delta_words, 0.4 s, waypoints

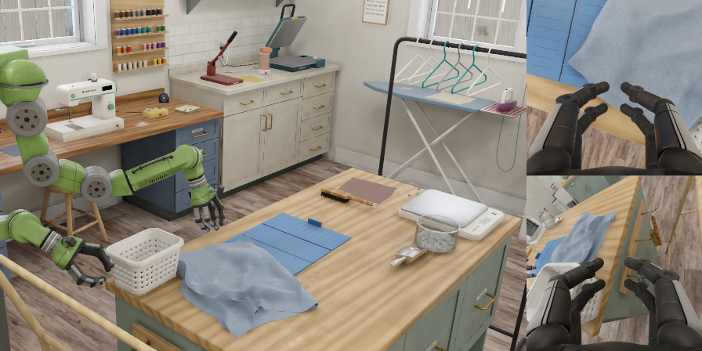R -404 890 1491, 85 53 -1, -31 48 -82, 28, tips 19 -22 146, 18 22 147, -18 22 147, -18 -22 147. L -125 919 1885, 36 93 -6, -42 11 -90, 15, tips 19 16 147, 18 -15 147, -18 -17 147, -18 17 147. Camera 1924, 2 36 93, 100 -5 0

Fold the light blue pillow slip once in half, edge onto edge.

R right 0 open 1t500500500i500500500m500500500r500500500 L right 43 down 13 away 17 tipnear 3 ccw 18 tipright 13 close 15t500490500i500511500m500509500r500490500
